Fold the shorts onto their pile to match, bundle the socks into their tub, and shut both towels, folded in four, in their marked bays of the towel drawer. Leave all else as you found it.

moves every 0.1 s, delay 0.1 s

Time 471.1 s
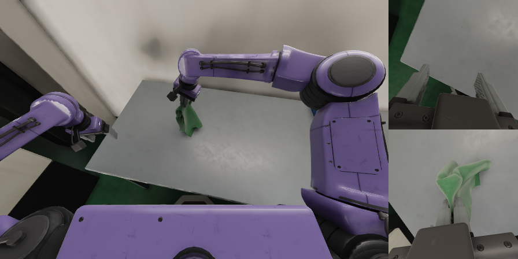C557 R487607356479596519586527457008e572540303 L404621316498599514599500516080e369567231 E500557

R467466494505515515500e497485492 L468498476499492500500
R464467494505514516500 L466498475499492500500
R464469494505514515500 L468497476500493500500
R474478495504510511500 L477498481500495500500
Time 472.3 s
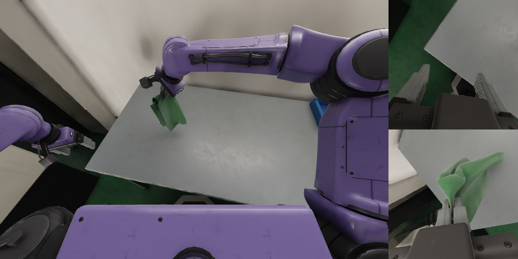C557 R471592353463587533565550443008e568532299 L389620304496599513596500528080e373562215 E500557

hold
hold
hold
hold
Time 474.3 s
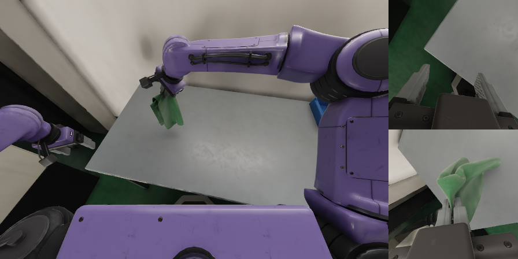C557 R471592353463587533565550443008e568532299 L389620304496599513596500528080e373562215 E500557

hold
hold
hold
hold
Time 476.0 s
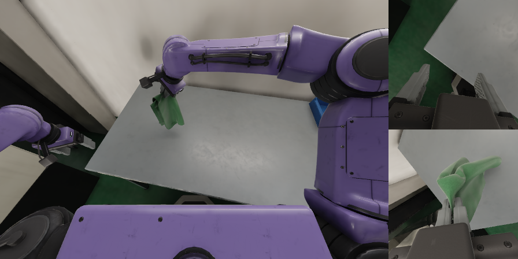C557 R471592353463587533565550443008e569532299 L389620304496599513596500528080e373562216 E500557

B500500477
R502500500500501501500 L501499501 B500500472
B500500467
B500500462
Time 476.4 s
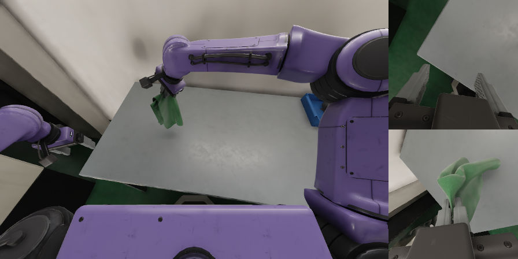C557 R471592353463587533565550443008e569532298 L389620304496599513596500528080e373562217 E500557

R501499500 L501500500 B500500457
B500500452
B500500447
B500500442
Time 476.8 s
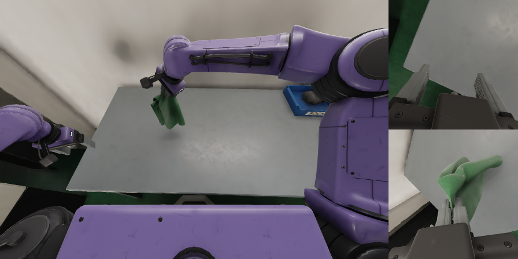C557 R471592353463587533565550443008e570532298 L389620304496599513596500528080e373562218 E500557

R501500500 B500500438
B500500434
R501500500 L501499501 B500500431
B500500427
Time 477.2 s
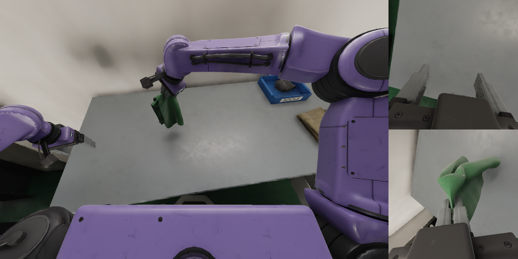C557 R471592353463587533565550443008e571532297 L389620304496599513596500528080e373562219 E500557

B500500424
R501499500 B500500421
B500500418
R501499500 B500500416
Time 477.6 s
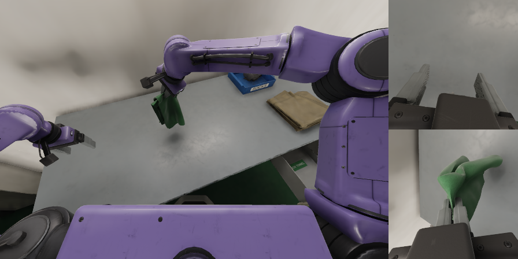C557 R472592353463587533565550442008e571532297 L389620304496599513596500528080e373562220 E500557

B500500414
B500500413
B500500412
B500500411
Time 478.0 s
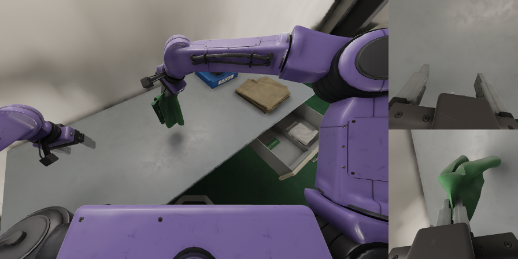C557 R472592353463587533565550443008e571532297 L389620304496599513596500528080e373562220 E500557

B500500410
B500500410
B500500411
B500500412
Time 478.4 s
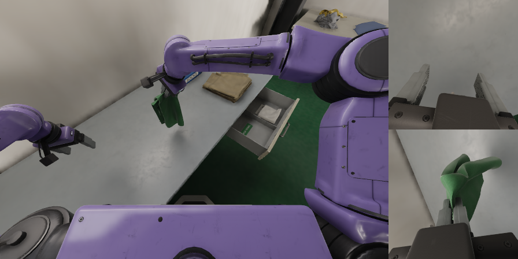C557 R472592353463587533565550443008e571532297 L389620304496599513596500528080e373562220 E500557

B500500414
B500500415
B500500417
B500500419
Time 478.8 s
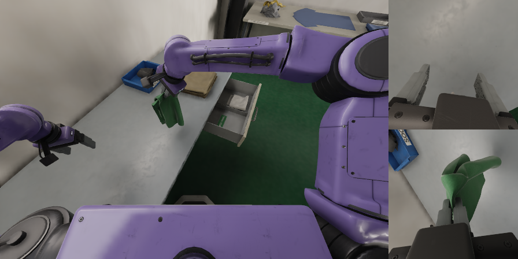C557 R472592353463587533565550443008e571532297 L389620304496599513596500528080e373562219 E500557

B500500422
B500500425
B500500428
L500500499 B500500431
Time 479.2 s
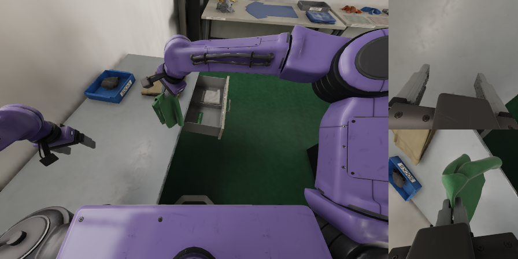C557 R472592353463587533565550443008e571532297 L389620304496599513596500528080e373562219 E500557

B500500435
B500500440
B500500445
B500500449
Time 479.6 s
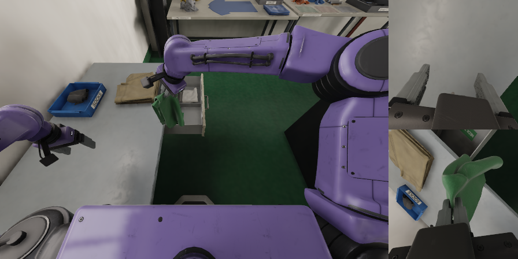C557 R472592353463587533565550443008e570532298 L389620304496599513596500528080e373562218 E500557

R499500499 B500500454
B500500459
B500500464
L499500499 B500500470
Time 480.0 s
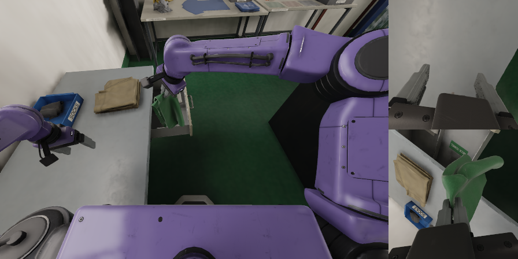C557 R471592353463587533565550443008e570532298 L389620304496599513596500528080e373562217 E500557

B500500475
B500500481
B500500486
R499500500 L500500499 B500500492
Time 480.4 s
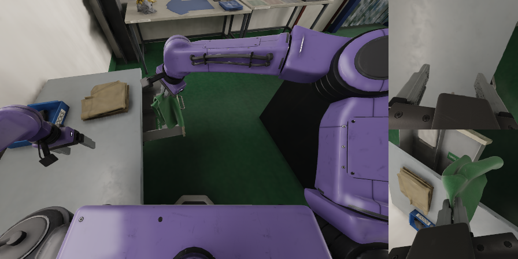C557 R471592353463587533565550443008e569532299 L389620304496599513596500528080e373562216 E500557

B502500497
B508500500
B517500501
B528500501
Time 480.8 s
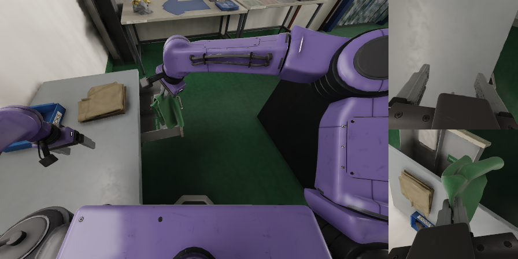C557 R471592353463586534565550443008e568532302 L389620304496599513596500528080e373562217 E500557

B538500501
B547500500
B555500500
R500500501 L500500501 B561500500
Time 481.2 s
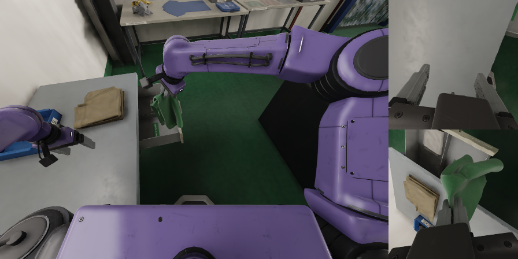C557 R471592353463587533565550443008e568532303 L389620304496599513596500528080e373562218 E500557

B566500500
B569500500
B570500500
B570500500
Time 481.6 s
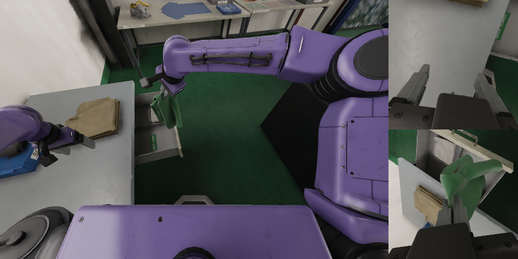C557 R471592353463587533565550443008e568532303 L389620304496599513596500528080e373562219 E500557

B568500500
B564500500
B558500500
B552500500
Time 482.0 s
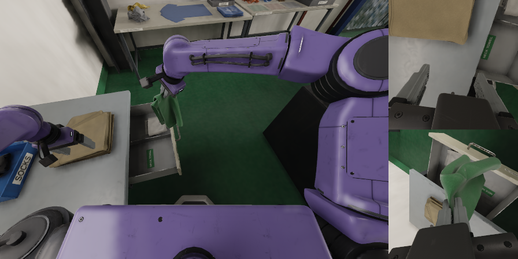C557 R471592353463587533565550442008e568532301 L389620304496599513596500528080e373562217 E500557

B544500500
B534500500
B524500500
B514500500
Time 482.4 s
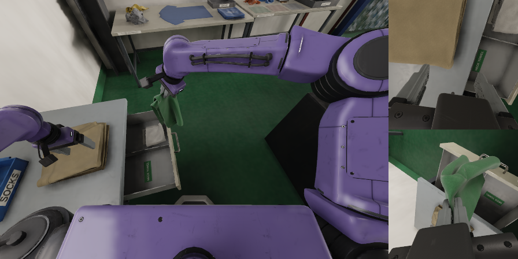C557 R471592353463587533565550442008e568532299 L389620304496599513596500528080e373562215 E500557

B505500502
B500500508
B499500518
B499500529
